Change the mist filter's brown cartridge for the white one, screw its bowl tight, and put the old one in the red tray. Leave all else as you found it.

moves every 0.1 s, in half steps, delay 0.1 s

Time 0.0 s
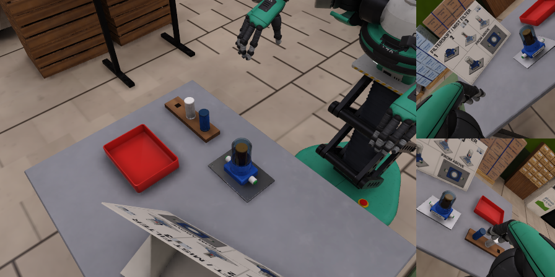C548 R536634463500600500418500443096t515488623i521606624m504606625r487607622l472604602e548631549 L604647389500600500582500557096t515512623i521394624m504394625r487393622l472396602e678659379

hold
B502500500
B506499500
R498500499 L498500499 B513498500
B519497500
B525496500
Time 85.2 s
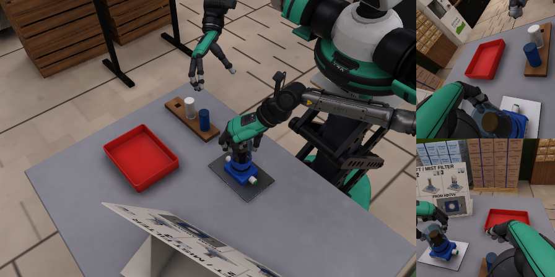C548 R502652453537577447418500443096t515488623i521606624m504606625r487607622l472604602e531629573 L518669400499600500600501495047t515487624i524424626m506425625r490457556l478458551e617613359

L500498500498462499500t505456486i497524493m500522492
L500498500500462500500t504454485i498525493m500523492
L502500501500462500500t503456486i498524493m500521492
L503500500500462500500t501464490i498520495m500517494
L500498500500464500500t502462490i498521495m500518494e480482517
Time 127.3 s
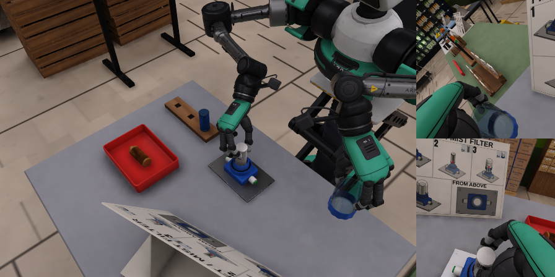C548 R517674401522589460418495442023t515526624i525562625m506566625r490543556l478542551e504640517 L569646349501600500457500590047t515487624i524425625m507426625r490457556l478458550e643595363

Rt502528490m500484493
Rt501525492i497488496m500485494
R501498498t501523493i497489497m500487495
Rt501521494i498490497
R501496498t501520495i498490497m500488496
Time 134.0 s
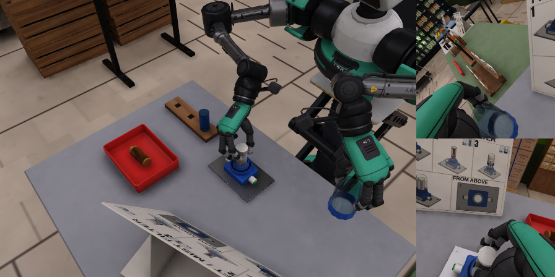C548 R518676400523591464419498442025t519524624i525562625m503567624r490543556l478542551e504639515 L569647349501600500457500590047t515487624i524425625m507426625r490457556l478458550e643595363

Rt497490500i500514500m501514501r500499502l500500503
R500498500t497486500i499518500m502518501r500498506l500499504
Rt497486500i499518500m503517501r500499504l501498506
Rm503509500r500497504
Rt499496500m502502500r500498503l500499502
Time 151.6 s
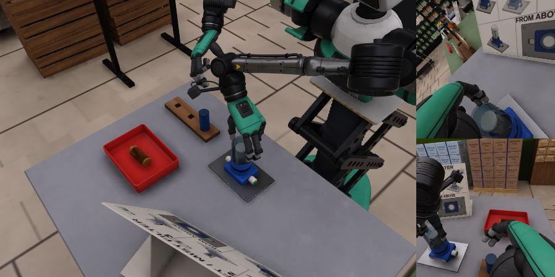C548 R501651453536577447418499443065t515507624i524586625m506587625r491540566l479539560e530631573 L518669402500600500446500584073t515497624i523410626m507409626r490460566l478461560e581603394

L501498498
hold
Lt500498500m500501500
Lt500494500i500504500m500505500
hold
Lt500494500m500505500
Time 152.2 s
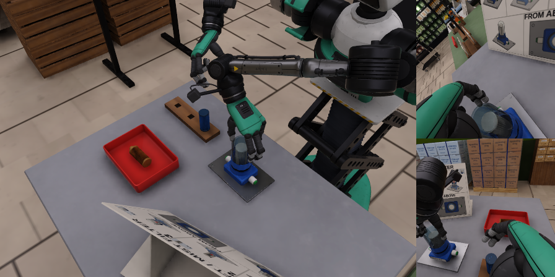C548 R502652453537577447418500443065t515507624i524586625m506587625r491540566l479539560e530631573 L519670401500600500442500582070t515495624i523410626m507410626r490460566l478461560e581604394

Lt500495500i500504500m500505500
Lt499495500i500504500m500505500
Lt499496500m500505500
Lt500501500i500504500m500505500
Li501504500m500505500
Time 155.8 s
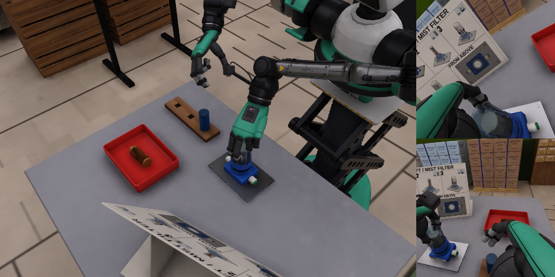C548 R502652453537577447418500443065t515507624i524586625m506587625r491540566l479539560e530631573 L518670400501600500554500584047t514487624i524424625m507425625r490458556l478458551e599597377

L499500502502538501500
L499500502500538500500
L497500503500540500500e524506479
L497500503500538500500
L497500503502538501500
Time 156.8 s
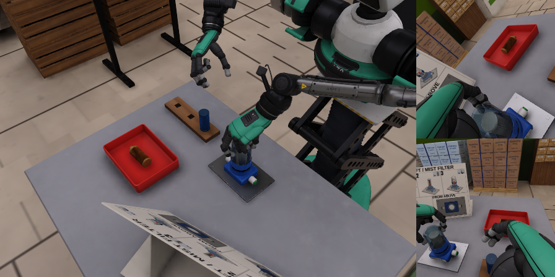C548 R502651453536577447418500443065t515507624i524586625m506587625r491540566l479539560e530631573 L518670400500600499596500528047t514487624i524424625m507425625r490458556l478458551e612601366

L499500504502540501500
L497500503500540500500t507454485i498524494m499524491r500499500
L500500503500538500500
L500500503503538500500e509516489
L500502503503538500500
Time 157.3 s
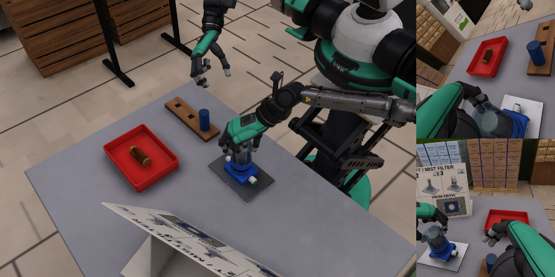C548 R502652453536577447418500443065t515507624i524586625m506587625r491540566l479539560e530631573 L517670400500600499600500493047t516487624i525425625m506426625r490457556l478458551e616606362

L502500504500538500500
L502500504500538500500
L502500504501538498500
L503500505503538500500
L503500505502538501500
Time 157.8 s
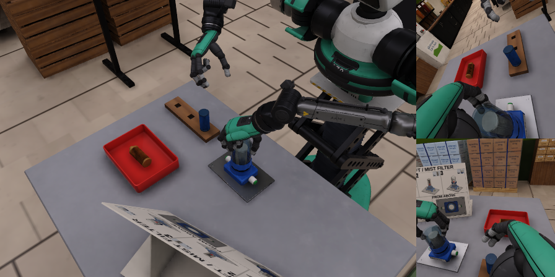C548 R501652453537577447418500443065t515507624i524586625m506587625r491540566l479539560e530631573 L517670400500600499591500459047t516487625i525425625m506426625r490457556l478458551e617612360

L503500505500540500500
L502500507501540498500
L503500505501538498500
L503500505501538498500e479516506
L503500505501540498500t504454485
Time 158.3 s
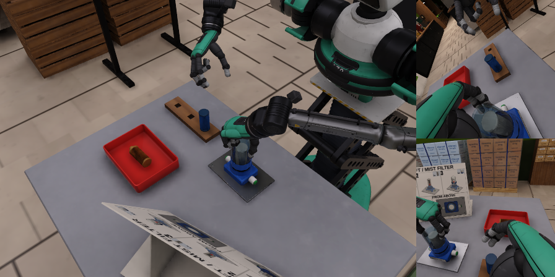C548 R501652453536577447418500443065t515507624i524586625m506587625r491540566l479539560e530631573 L517670401499600499571500430047t516487625i525425625m506426625r490457556l478458551e613620359

L505500504501540498500
L505500504501538498500
L506500502501538498500
L505500504500540500500
L505500504498540499500e469504518
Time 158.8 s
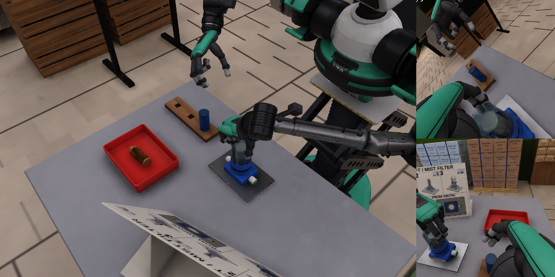C548 R501652453536577447418500443065t515507624i524586625m506587625r491540566l479539560e530631573 L517670401499600500542500409047t516487624i525425625m506426625r490457556l478458551e607624361

L505500504500538497500
L505500504500538497500
L506500502501538498500
L506500502501538498500
L506500502500534497500
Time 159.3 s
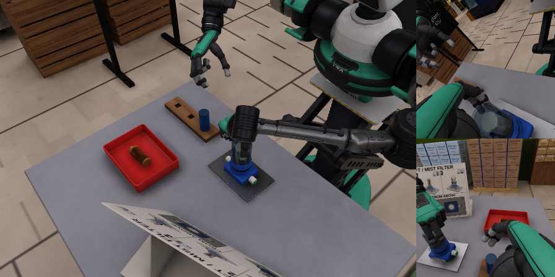C548 R501652453537577447418500443065t515507624i524586625m506587625r491540566l479539560e530631573 L517670401499600500508500400047t516487624i525425625m506426625r490457556l478458551e599626366

L505500504498526499500
L503500503498516499500e487494512
hold
L504500501
hold
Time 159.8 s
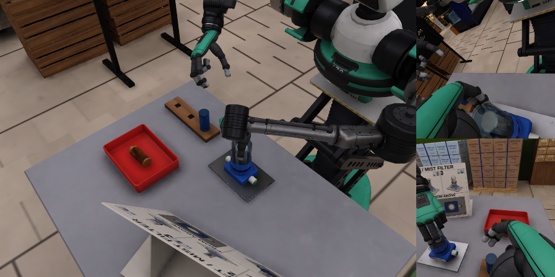C548 R501652453537577447418500443065t515507624i524586625m506587625r491540566l479539560e530631573 L517670402499600500492500400047t516488625i525425625m506426625r490457556l478458551e594626370

Lt503458488i497521495m499521492
Lt501480497i498510498m500510497
Lt500501500i500499500m501500500
Lm500499500
Lt500501500i501498500m500498500
Lt501500500i500498500m500498500
Lt501502500i500496500m500496500
Lt501505500i499491500m500491500r500502503l501502502
Lt500509499i499487500m500487500r500501503l501503503
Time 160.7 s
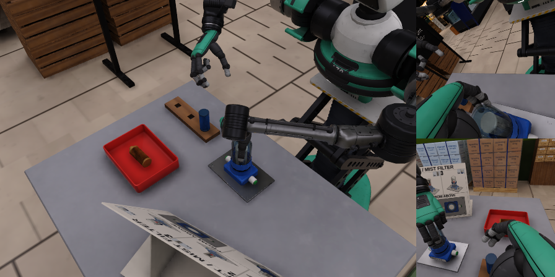C548 R502652453537577447418500443065t515507624i524586625m506587625r491540566l479539560e530631573 L517670402500600500492500400056t516492625i525421626m506422626r490457556l478458551e594626370

Lt499506500i499490500m500489500r500502507l500501504
Lt499502500l500501503
Lr500500504
Lr500500502l500500502
L501498498500490500500t500499500r500500502l500500502
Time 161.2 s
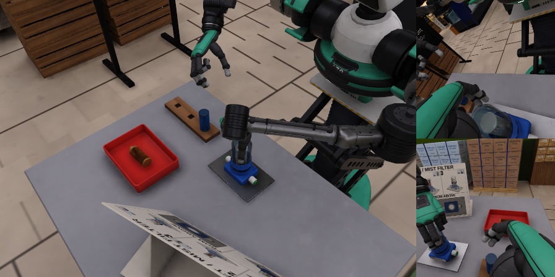C548 R502652453537577447418500443065t515507624i524586625m506587625r491540566l479539560e530631573 L517670402500600500492500400074t515498624i524409626m506410626r490459563l478461556e594626370

L501498496500474500500
L500500494500446500500r500500502l501500502
L500502497500422500500e567486457
L503500500502408501500l500500502
L503498500502402501500l500500501
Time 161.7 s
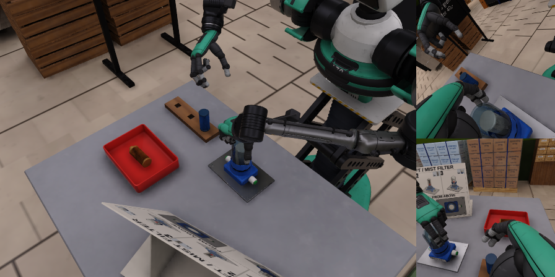C548 R501651453537576447418500443065t515507624i524586625m506587625r491540566l479539560e530631573 L517670401500600499536499407073t515498624i524409626m506410626r490459566l479461559e602625364

L503500500502404501500e562456478
L502498501500406503500
L502496501499410502500
L502498501500414500500
L499498502500414500500e500436524
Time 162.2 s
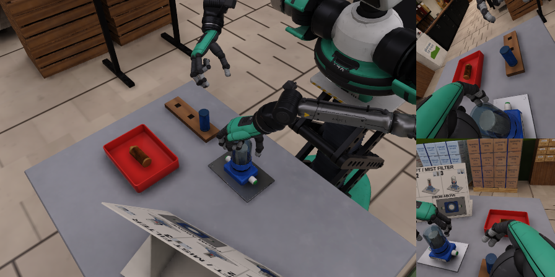C548 R502652453537577447418500443065t515507624i524586625m506587625r491540566l479539560e530630573 L518670401501600499594499466073t515498624i524409626m506410626r490459566l479461559e617613359

L499500502500414500500
L500500500499412502500
L500496500499408502500e456454544
L500498500498404499500
L499498502498402499500e433468561
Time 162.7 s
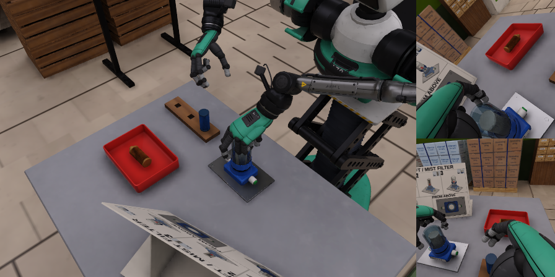C548 R501651453536577447418500443065t515507624i524586625m506587625r491540566l479539560e530631573 L518670401500600501589500545073t515498624i524409626m506410626r490459566l479461559e612599367

L500504500498402499500
L498502499498402499500
L497500500498402499500
L500500503497402497500e431530551
L503500503498402496500
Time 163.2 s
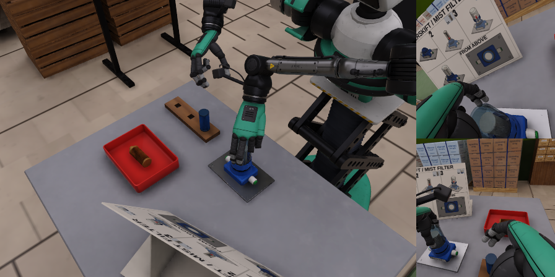C548 R501652453536577447418500443065t515507624i524586625m506587625r491540566l479539560e530631573 L518670401499600501521500598073t515498624i524409626m506410626r490459566l479461559e595596382

L503502503500404497500e444528555
L502500501501410498500
L503500503501430498500
L504500501498454499500e480516523
L503500500498478499500
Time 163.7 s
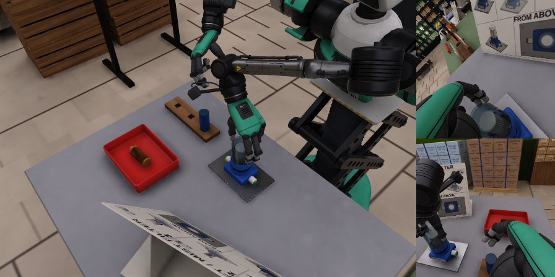C548 R501652453537577447418500443065t515507624i524586625m506587625r491540566l479539560e530631573 L518670401500600501447500585073t515498624i524409626m506410626r490459566l479461559e582604392

hold
hold
hold
Lt500496500i500502500m500503500
Lt500495500i500504500m500505500
Lt500495500i500504500
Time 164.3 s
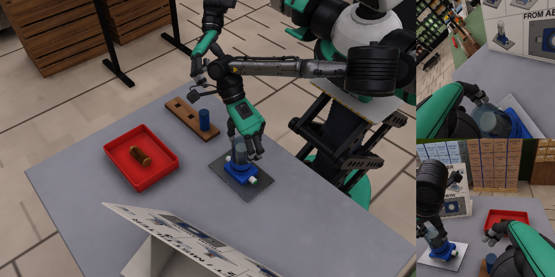C548 R502652453536577447418500443065t515507624i524586625m506587625r491540566l479539560e530631573 L518670401500600500442500582070t515496624i524410626m506411626r490459566l479461559e581605394

Lt500495500i500504500m500505500
Lt500495500i500504500m500505500
Li500504500m500505500
Lt500496500i500504500m500505500
Lt500496500i500504500m500505500
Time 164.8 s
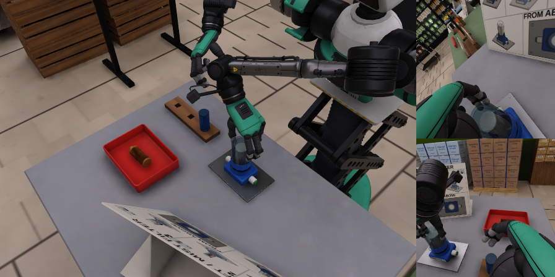C548 R501652453537577447418500443065t515507624i524586625m506587625r491540566l479539560e530631573 L518670401500600500443500582057t515489624i524417626m506419626r490459566l479461559e581605394

Lt500501500i500505500m500505500
Li500505500m500502500
Li500505500m500500499
Lt500490499m500505498r500501499
Lt502472496i499512498m500513497r500500497l500500498
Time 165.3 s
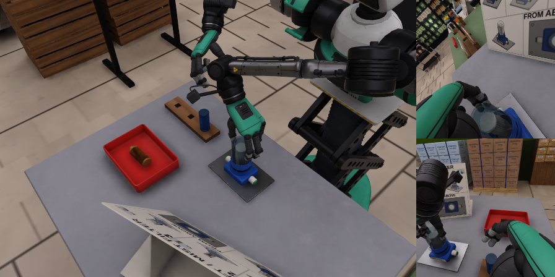C548 R502652453536577447418500443065t515507624i524586625m506587625r491540566l479539560e530631573 L518670401500600500442500582053t515490624i524422626m506422625r490459566l479461559e581605394

Lt503457488i498520495m500521493
Lt504455486i498523494m499522493r500500497l501500497
Lt504454485i498524494m499524492r500500497
Ll501499498
L501500498500502500500i497524494r500500497l501499498
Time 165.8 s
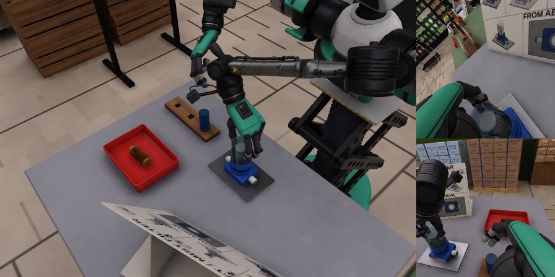C548 R501652453537577447418500443065t515507624i524586625m506587625r491540566l479539560e530631573 L518670401500600500442500582048t516486624i524423625m505423625r490460562l479461556e581605394

L501500498500508500500l500500498
L501500498500516500500r500499497l500500498
L501500498500528500500
L501498498500536500500t503454484r500499497l500499498
L500498500500538500500
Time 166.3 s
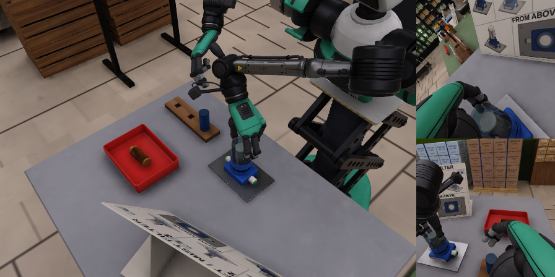C548 R501652453537576447418500443065t515507624i524586625m506587625r491540566l479539560e530631573 L518670401500600500456500590048t516487625i524423625m505424625r490459558l479460553e582603392

L500498500500538500500e516482488
L500498500500538500500t502454484r500499499l500499499
L500500500499538502500
L500500500499538502500
L500498500500538500500
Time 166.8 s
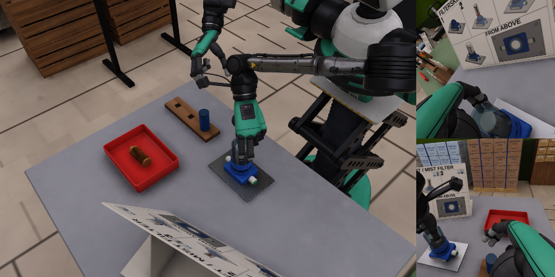C548 R502652453536576447418500443065t515507624i524586625m506587625r491540566l479539560e530631573 L518670401500600500489500599048t516486625i524423625m505424625r490458556l478459551e587599388

L498498499500538500500
L498498499500538500500e521488482
L498498499500538500500
L500498500500538500500
L500500500499538502500t502458487i498521495m501521493r499499499
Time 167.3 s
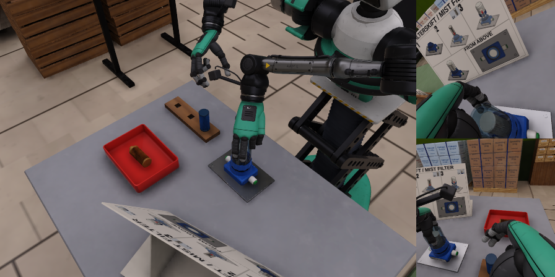C548 R502651453536577447418499443065t515507624i524586625m506587625r491540566l479539560e530630573 L518670401501600500525500597048t515486625i524424625m505424625r490458556l478458551e593597383

L500500500500540500500t501466492i499517497m501518495l500499499
L500500500500538500500t501467492m501517495
L499500502500538500500e526498480
L499500502500538500500
L499500502500538500500t502464490i497517496m499519494l500501500
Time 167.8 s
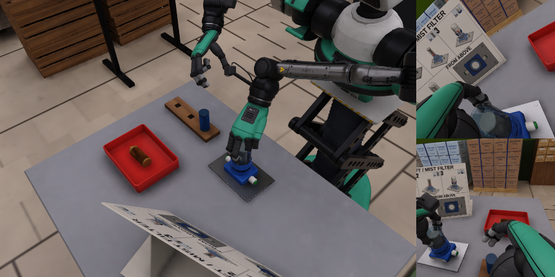C548 R502652453537577447418500443065t515507624i524586625m506587625r491540566l479539560e530630573 L518670401501600500557500582048t514487624i525424626m507423625r490457556l478457550e599597377

L500500500502538501500t504460488i497520495m499521493
L500500500502538501500t505456485i497522494m499523492
L500498500500538500500t505454484i497523494e527504478
L500498500500538500500t505454484
L500498500500538500500m499524492
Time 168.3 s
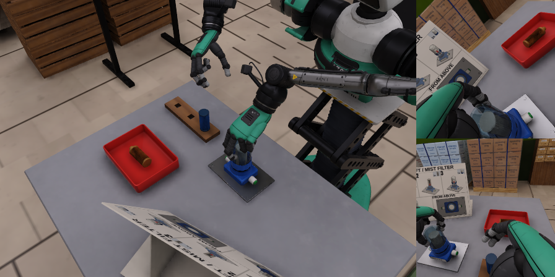C548 R502651453536577447418500443065t515507624i524586625m506587625r491540566l479539560e530631573 L518670401500600499582500557048t514487624i524424625m506424625r489457556l477458551e607598371

L500498500500538500500
L498498499502538501500t505458487i498521495m500522493
L498498499502538501500t503466491i498517496m501518494e523512483
L500498500500538500500t503464490
L500498500500538500500t502466492i498516497m500517495
